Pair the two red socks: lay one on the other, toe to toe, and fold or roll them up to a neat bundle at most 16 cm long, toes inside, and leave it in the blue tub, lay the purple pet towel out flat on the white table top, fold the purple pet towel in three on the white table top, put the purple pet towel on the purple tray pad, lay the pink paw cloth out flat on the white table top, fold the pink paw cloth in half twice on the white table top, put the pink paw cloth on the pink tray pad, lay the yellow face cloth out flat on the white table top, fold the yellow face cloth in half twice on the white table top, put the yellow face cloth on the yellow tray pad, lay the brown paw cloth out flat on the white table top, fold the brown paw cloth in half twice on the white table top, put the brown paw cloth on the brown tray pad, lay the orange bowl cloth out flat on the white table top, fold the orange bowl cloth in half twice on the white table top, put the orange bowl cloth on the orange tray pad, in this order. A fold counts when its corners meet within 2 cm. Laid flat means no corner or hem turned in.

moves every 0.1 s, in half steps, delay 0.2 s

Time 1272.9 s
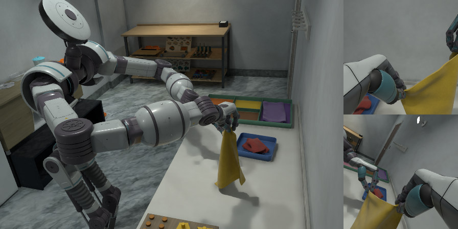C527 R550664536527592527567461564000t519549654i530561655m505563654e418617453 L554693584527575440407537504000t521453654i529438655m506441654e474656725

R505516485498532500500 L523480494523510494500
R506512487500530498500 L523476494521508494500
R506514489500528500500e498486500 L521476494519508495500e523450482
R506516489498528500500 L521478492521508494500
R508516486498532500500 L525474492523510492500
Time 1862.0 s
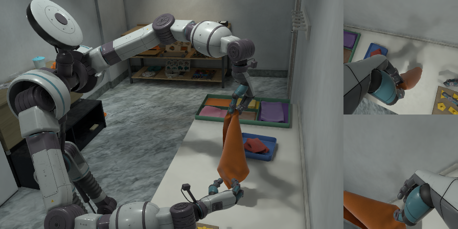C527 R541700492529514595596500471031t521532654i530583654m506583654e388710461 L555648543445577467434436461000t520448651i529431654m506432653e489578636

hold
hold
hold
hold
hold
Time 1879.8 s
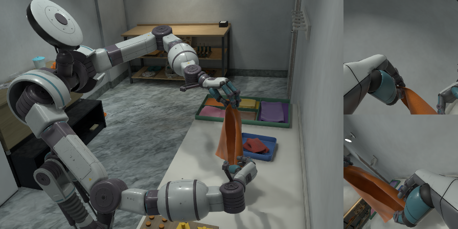C527 R552693516471524593596500529037t521529653i530587654m506587655e431690472 L555643545549570449451571551000t520448651i529431654m506432653e481602694

hold
hold
hold
hold
hold
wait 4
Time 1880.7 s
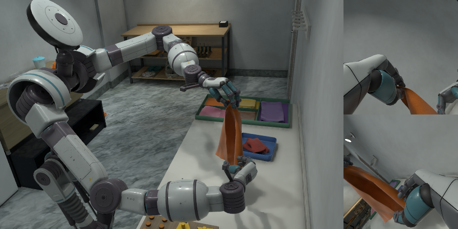C527 R552693516471524593596500529037t521529653i530587654m506587655e431690472 L555643545549570449451571551000t520448651i529431654m506432653e481602694

hold
hold
hold
hold
hold
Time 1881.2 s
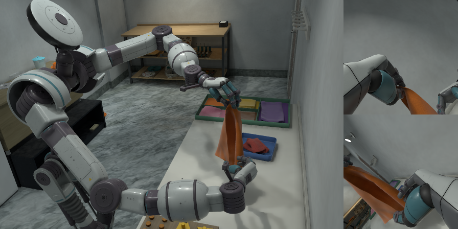C527 R552693516471524593596500529037t521529653i530587654m506587655e431690472 L555643545549570449451571551000t520448651i529431654m506432653e481602694

hold
hold
hold
hold
hold
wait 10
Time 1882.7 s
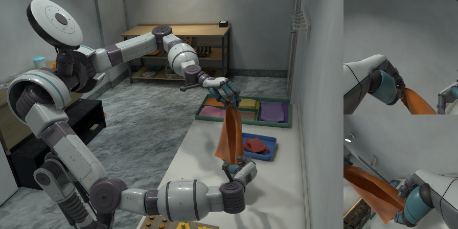C527 R552693516471524593596500529037t521529653i530587654m506587655e431690472 L555643545549570449451571551000t520448651i529431654m506432653e481602694

hold
hold
hold
hold
hold
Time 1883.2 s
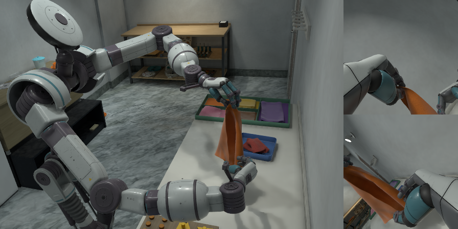C527 R552693516471524593596500529037t521529653i530587654m506587655e431690472 L555643545549570449451571551000t520448651i529431654m506432653e481602694

hold
hold
hold
hold
hold
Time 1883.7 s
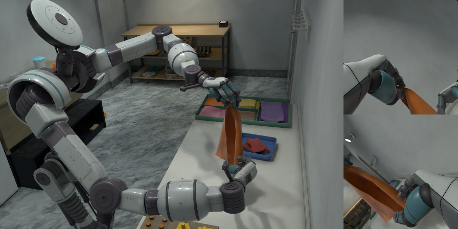C527 R552693516471524593596500529037t521529653i530587654m506587655e431690472 L555643545549570449451571551000t520448651i529431654m506432653e481602694

hold
R497502505
R493504509
R488508514
R485506517
R485508521
R488508524
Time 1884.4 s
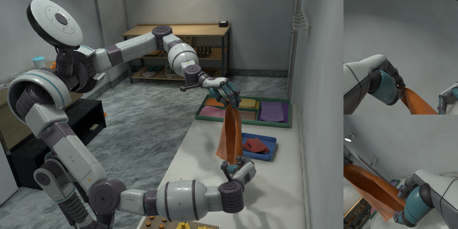C527 R550694518471524593596501529037t521529653i530587654m506587655e429693472 L555643545549570449451571551000t520448651i529431654m506432653e481602694

R490506526
R490506526t500501500e487512498
R490508526
R494508523
R497502519
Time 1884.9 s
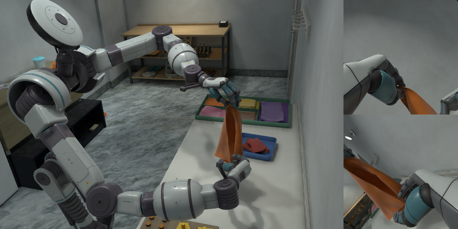C527 R547696524471524593596501529037t521529653i530587654m506587655e425697472 L555643545549570449451571551000t520448651i529431654m506432653e481602694

R498502514
hold
R498502502
hold
hold
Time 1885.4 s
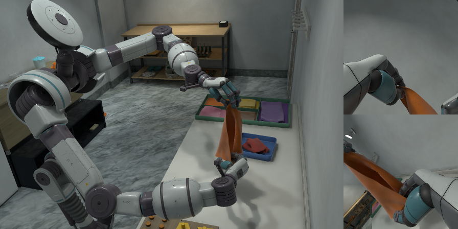C527 R546697528471524593596500529037t521530653i530587654m506587655e425698473 L555643546549570449451571551000t520448651i529431654m506432653e481602694

hold
hold
hold
hold
hold
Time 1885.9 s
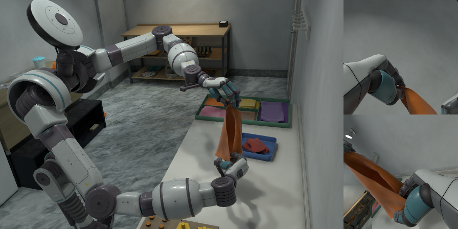C527 R546697528471524593596500529037t521530653i530587654m506587655e425698473 L555643545549570449451571551000t520448651i529431654m506432653e481602694

hold
hold
Rt500501500m500499500
Rt500503500i500497500m500496500
Rt500505499i500498500m500498500
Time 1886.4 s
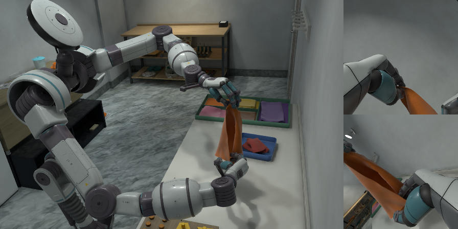C527 R546697528471524593596500529037t521530653i530587654m506587655e425698473 L555643545549570449451571551000t520448651i529431654m506432653e481602694

Rt501513498i500493499m500496499
Rt500501500i500499500m500499500
Rt500500501i500497500m500496500
Rt500502500i500498500m500497500
Rt500499500i500500501m500499500
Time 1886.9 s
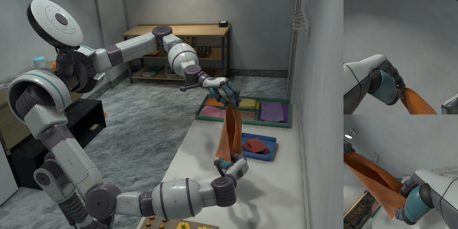C527 R546697528471524593596500529025t522538653i530582654m506583654e425698473 L555643545549570449451571551000t520448651i529431654m506432653e481602694

Rt500502500i500499500m500499500
Rt500508498i500495499m500497499
Rt500500501i500498500m500498500
Rt500501500i500499500
Rt501509497i500494498m500496499
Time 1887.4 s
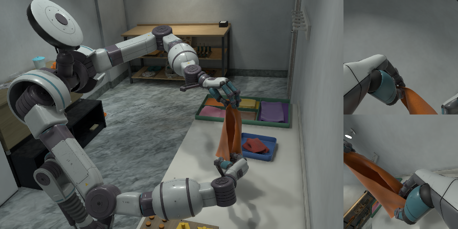C527 R546697528471524593596500529017t522541652i530578654m506579654e425698473 L555643545549570449451571551000t520448651i529431654m506432653e481602694

Rt500501500i500499500m500499500
Rt500500501i500498501m500496501
Rt499496502m500498501
Rt500502500i500498500m500499500
Rt501515496i500491497m500495498
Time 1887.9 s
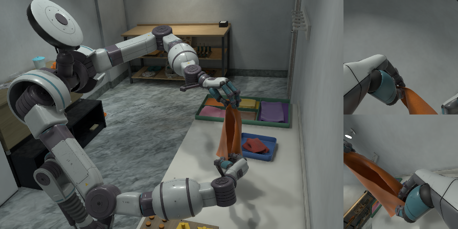C527 R546697528471524593596500529014t522542653i530576655m506576655e425698473 L555643545549570449451571551000t520448651i529431654m506432653e481602694

Rt500499500i500499500m500499500
Rt500499501i500498501m500497501
Rt500499500i500501500m500499500
Rt501514496i500491497m500495498
Rt502524491i499486494m500492496
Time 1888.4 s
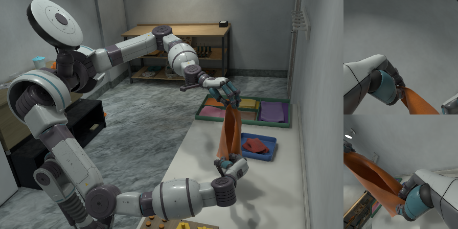C527 R546697528471524593596500529008t522545653i530573655m506572655e425698473 L555643545549570449451571551000t520448651i529431654m506432653e481602694

Rt499497502i500499502m500497501
Rt500493502i500504501m500498501
Rm500498502
Rm500496500
Rm500495500
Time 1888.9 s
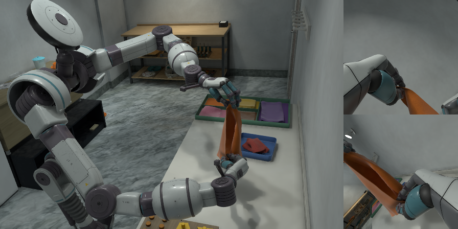C527 R546697528471524593596500529002t521547653i530571654m506567654e425698473 L555643545549570449451571551000t520448651i529431654m506432653e481602694

Rm500494500
Rt500509498i500496499m500498499
Rt502520493i500488496m501496497
Rt503530488i499481493m501493495
Rt503527488
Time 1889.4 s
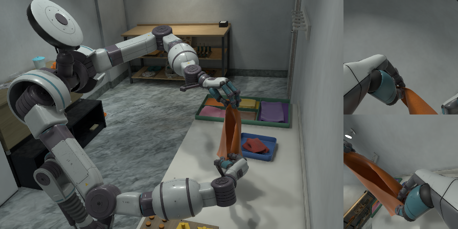C527 R546697528471524593596500529000t522547652i530572654m506562654e425698473 L555643545549570449451571551000t520448651i529431654m506432653e481602694

Ri499485494
hold
Ri500484494
Rm501491496
Rm501491495
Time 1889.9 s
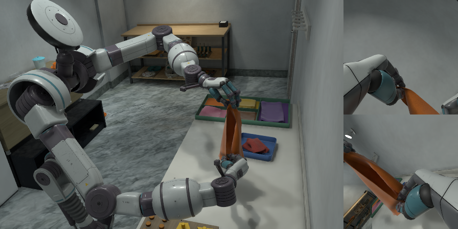C527 R546697528471524593596501529000t522551651i529569653m506562654e425698473 L555643545549570449451571551000t520448651i529431654m506432653e481602694

Rt503526488i500484493
Rm500491495
hold
hold
hold
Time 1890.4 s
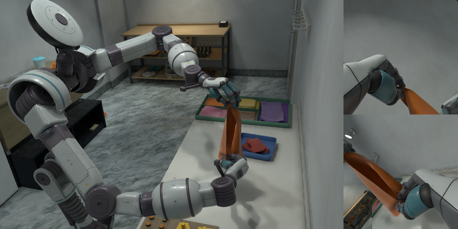C527 R546697528471524593596500529000t523551651i531568653m506562654e425698473 L555643545549570449451571551000t520448651i529431654m506432653e481602694

hold
hold
hold
hold
hold
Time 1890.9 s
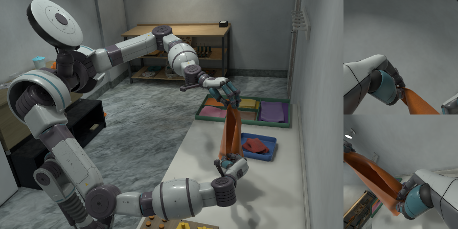C527 R546697528471524593596500529000t523552651i531568653m506561653e425698473 L555643545549570449451571551000t520448651i529431654m506432653e481602694

hold
hold
hold
hold
hold
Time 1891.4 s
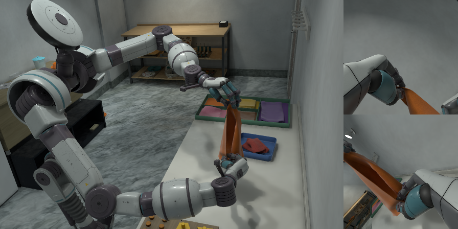C527 R546697528471524593596500529000t523552651i531568653m506561653e425698473 L555643545549570449451571551000t520448651i529431654m506432653e481602694

hold
hold
hold
hold
hold
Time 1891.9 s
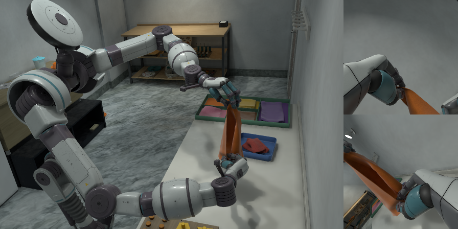C527 R546697528471524593596500529000t523552651i531568653m506561653e425698473 L555643545549570449451571551000t520448651i529431654m506432653e481602694

hold
hold
hold
hold
hold
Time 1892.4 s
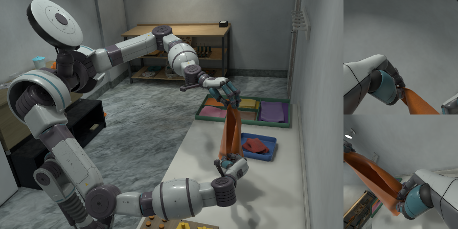C527 R546697528471524593596500529000t523552651i531568653m506561653e425698473 L555643545549570449451571551000t520448651i529431654m506432653e481602694

hold
hold
hold
hold
hold
hold
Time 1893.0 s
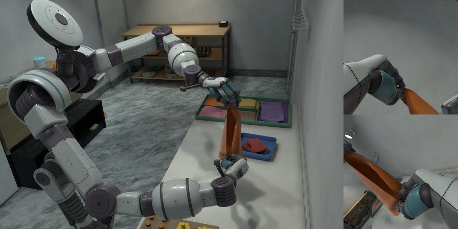C527 R546697528471524593596500529000t523552651i531568653m506561653e425698473 L555643545549570449451571551000t520448651i529431654m506432653e481602694

hold
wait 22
R502498498495502497500 L503502504502498502500
R502496498491504495500 L506506509
R501494496487504494500 L506506511502498502500
R499496496487506494500 L507510515503496504500
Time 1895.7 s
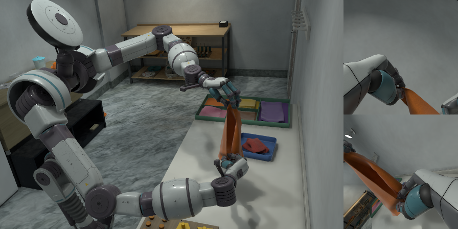C527 R547697528473526593596500528000t523552651i531568653m506561653e424698472 L555643546549571450450570551000t520448651i529431654m506432653e480601694

R501494496485506495500 L509508515503496506500
R501494494485506495500 L509510517505496505500
R503492493483508493500 L509510517505496503500e496480501
R501492494481508493500 L509512519503496504500
R501490494480508491500 L509516519503496506500
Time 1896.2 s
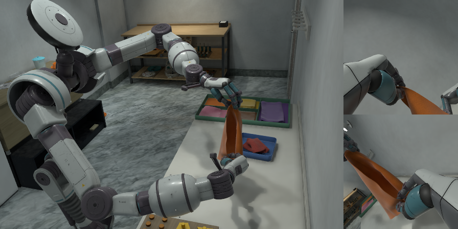C527 R547696526479539589597498524000t523552651i531568653m506561653e421696467 L557646550548574453447567551000t520448651i529431654m506432653e479598695

R503488493480508491500 L512512520505496505500
R501490494480510491500 L512514520505494505500
R501488492478510492500 L512518520505494505500
R501486494478510492500 L512520520505496505500
R503482493478510490500 L514518522505496505500
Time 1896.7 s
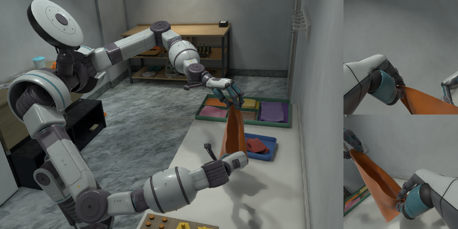C527 R548695524489556582599495516000t523552651i531568653m506561653e418693461 L560650555547577457442563551000t520448651i529431654m506432653e479596696

R503484495476510490500e492474475 L514520524505494507500e495482497
R503482493476510490500 L512522524505494507500
R503482493476510490500 L512522522505494505500
R503490495476510492500t502525489 L510532523505494507500
R506482497476510492500 L512526520505494507500e499488496
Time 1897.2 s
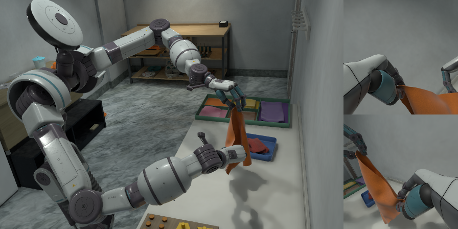C527 R549690522502573569599489509000t523552651i531568653m506561653e416687455 L563655561544582463436558551000t520448651i529431654m506432653e478593696

R506478497476510490500 L514520520505494505500
R504482497476510490500 L512526520505494505500e501488492
R502484500476510490500 L511528518505496505500
R504480501476508490500t502525489 L511522516505496505500
R504484501476508492500 L509526519505494507500
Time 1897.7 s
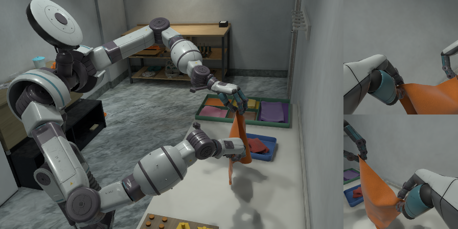C527 R551687520514585551598482503000t523552651i531568653m506561653e417683452 L566663567541585468431552550000t520448651i529431654m506432653e478591695

R506484501476510492500 L511524516505494505500
R507482503478510492500 L511522514505494505500
R505486503478508492500 L510524512505496505500
R505486503478508492500 L508522513505496505500
R505488503478508492500 L508520511505496505500
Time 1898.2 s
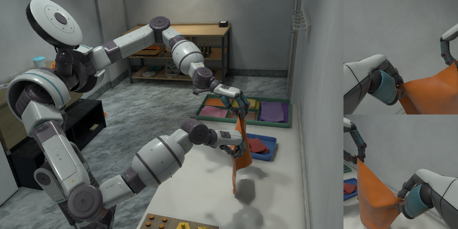C527 R553683520525592531597474499000t523553651i531569653m506561653e419681452 L569669572538589474426546548000t520448651i529431654m506432653e478590693

R505488505481508493500 L508518509505496505500
R505490503483508493500 L508516509503496504500e504506497
R505492505483508493500m501492496 L506516509503496504500e505516503
R505492505483506495500e515496505 L506516511503496504500
R505488507485506495500 L508512509503496504500e502510502
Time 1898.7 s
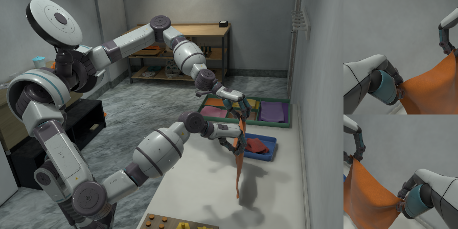C527 R554680520533594512594467497000t523553651i531569653m506561653e423680454 L571674574535591478422541547000t520448651i529431654m506432653e480591691

R505486503487506494500 L507506505503496504500
R501502504489504496500 L501518506e504518501
R502496500493502497500 L502504502
hold
hold
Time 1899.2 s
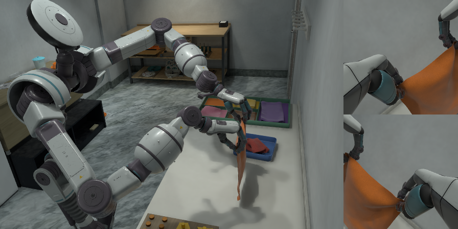C527 R556678520537593500593463497000t523553651i531569653m506561653e425680455 L572678576533593481420538546000t520448651i529431654m506432653e480593692

hold
hold
hold
hold
hold
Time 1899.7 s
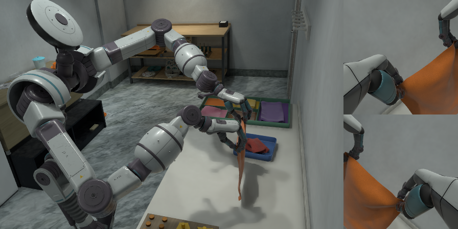C527 R556678520537593499593463497000t523553651i531569653m506561653e426680455 L572678576533592481420538546000t520448651i529431654m506432653e480593692

hold
hold
hold
hold
hold
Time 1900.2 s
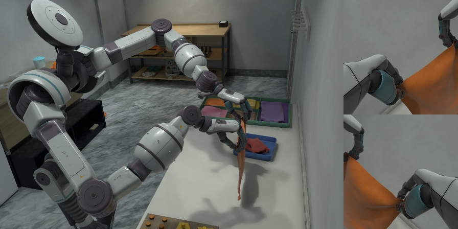C527 R556678520537593499593463497000t523553651i531569653m506561653e426679455 L572678576533592481420538546000t520448651i529431654m506432653e480593692

hold
hold
hold
hold
hold
hold
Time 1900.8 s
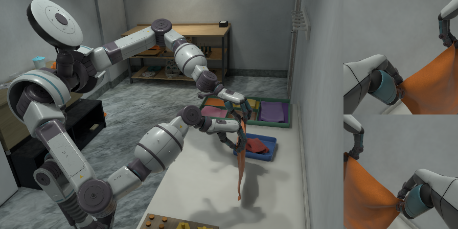C527 R556678520537593499593463497000t523553651i531569653m506561653e426679455 L572678576533592481420538546000t520448651i529431654m506432653e480593692

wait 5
L500500502
R500500498 L503502504
R499502496 L503502506
R499502494 L501502506
R499500494 L501502506
R499500494 L501502506
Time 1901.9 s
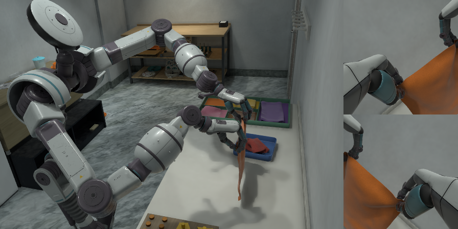C527 R556678520537593499593463497000t523553651i531569653m506561653e425680455 L572678577533592481420538546000t520448651i529431654m506432653e480594692

L503502506
R499502496 L503502506m500501500
hold
Li500507498
hold
